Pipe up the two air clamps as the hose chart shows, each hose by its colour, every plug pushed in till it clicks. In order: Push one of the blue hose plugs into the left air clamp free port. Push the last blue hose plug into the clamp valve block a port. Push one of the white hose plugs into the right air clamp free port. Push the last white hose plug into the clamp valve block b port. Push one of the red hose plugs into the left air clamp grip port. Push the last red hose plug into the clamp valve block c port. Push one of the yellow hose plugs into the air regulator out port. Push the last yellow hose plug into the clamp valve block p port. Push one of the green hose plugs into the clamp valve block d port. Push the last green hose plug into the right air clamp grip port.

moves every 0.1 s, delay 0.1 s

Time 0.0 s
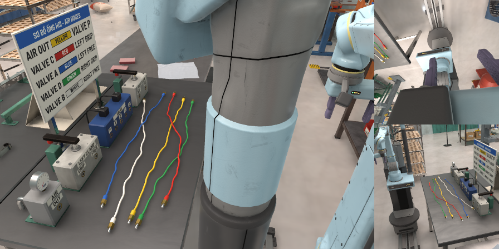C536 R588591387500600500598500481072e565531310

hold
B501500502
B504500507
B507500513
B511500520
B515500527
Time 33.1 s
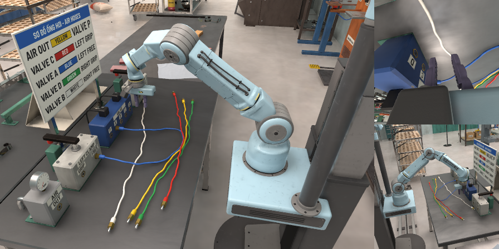C536 R446657507499600494598500481027e495570455

hold
hold
hold
R500505502
R500511505
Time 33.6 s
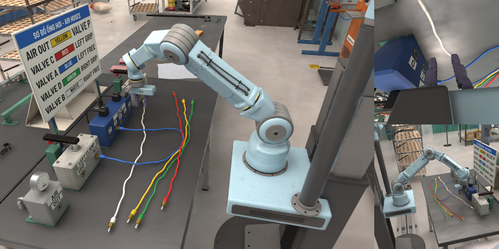C536 R446657507499600494598500481027e495570455

R500522508
R501529508
R500529505
R500522502
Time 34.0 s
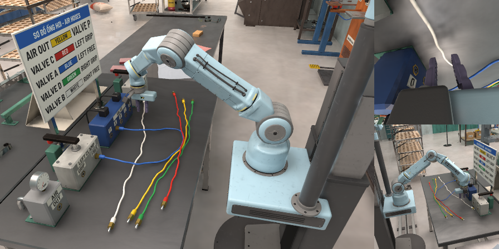C536 R446668510499600494598499481027e491576458

R500516501
R501511501
R506506501
R512501503
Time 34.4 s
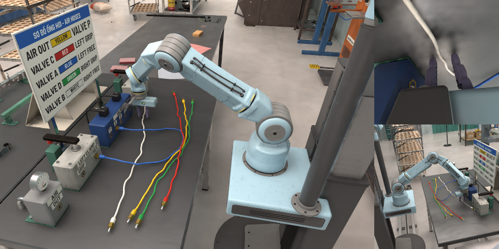C536 R447674511499600494598500481027e490578460

R519499508
R523500514
R520500520
R516500525
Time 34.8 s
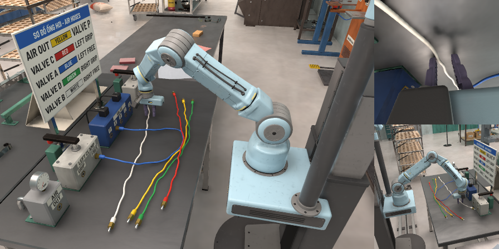C536 R456673516499600494598500481027e493575464

R511500523
R506500518
R502495511
R500489506501500500500
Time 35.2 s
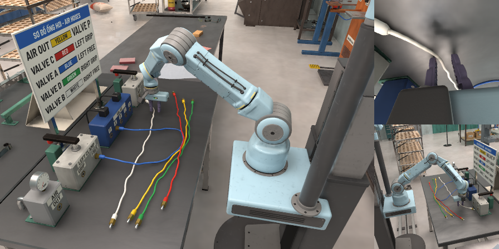C536 R459673524499600494598500481027e494576469

R499485504502498500500
R498484505504495499500
R497482507508491499500
R496480509511489499500
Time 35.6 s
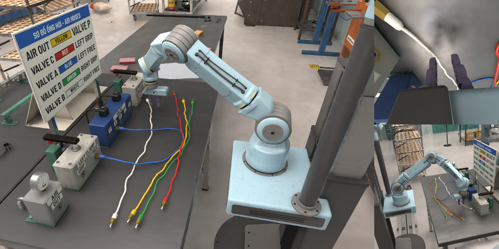C536 R458666527500600500599500488027e495573467

R495479513512487499500
R494481515512487500500
R493484516511488500500
R493488516510489500500
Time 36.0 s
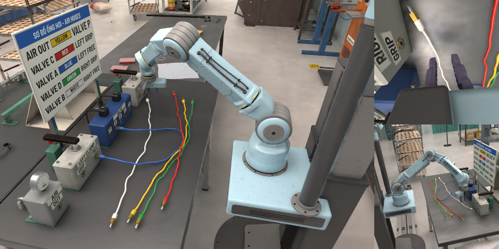C536 R455657533498598518600500508027e497570463

R494495513508493501500
R496497509505495501500
hold
R499500501
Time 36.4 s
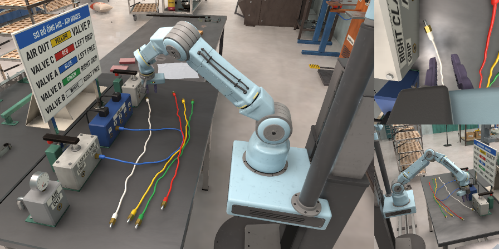C536 R453655537496597525599500516027e497570464

hold
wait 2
R500501498499502500500
R499501496497504500500
R498501494493507499500
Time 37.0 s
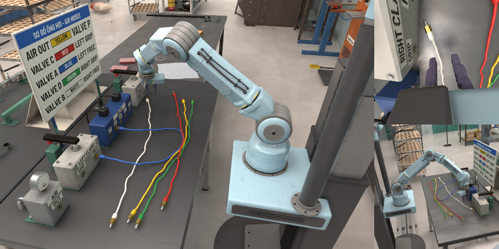C536 R453656536497597523599500513027e496571463

R498501493490511499500
R497501492488513500500
R497501490487513500500
R498501491488513501500
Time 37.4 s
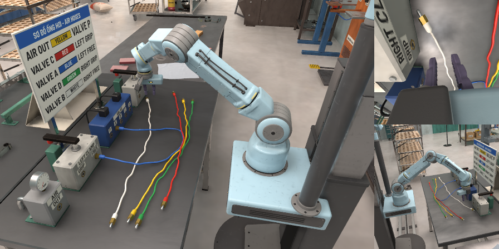C536 R452656532500600507600500495027e495574467

R497502492489512501500
R498502494492508501500
R498502496495505501500
R499501497
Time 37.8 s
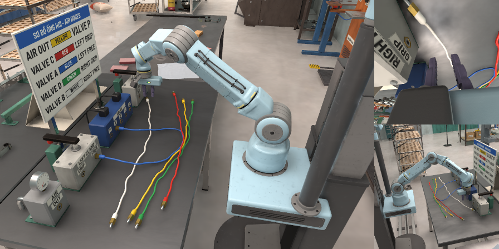C536 R451657529499600495598500482027e495575471

hold
hold
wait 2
R500505503
R500511506
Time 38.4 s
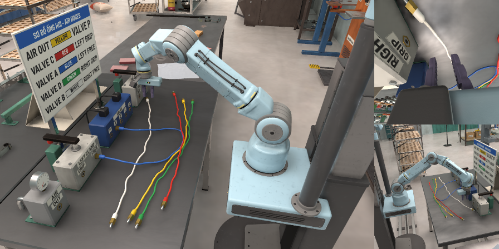C536 R451658530499600495598500481027e495576471

R500522508
R500529508e491519508
R500528506
R500520503
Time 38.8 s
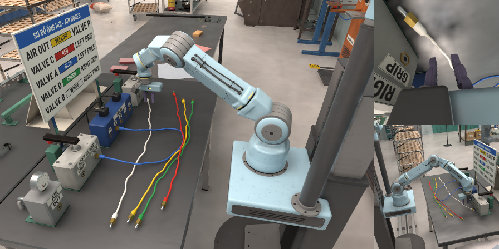C536 R451668533499600494598500481027e492582474

R501514501
R501511500
R506505499
R512501498
